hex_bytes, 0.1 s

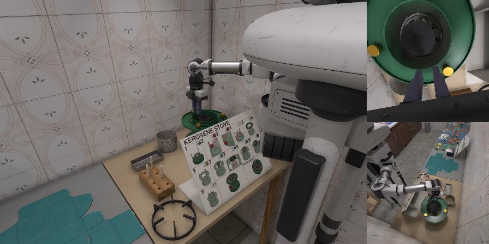R 48 429 953, 0 100 0, 60 1 -80, 20. Base. Camera 671, -2 45 89, 100 5 0

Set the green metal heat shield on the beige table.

8B88D5819800800800D20800800800
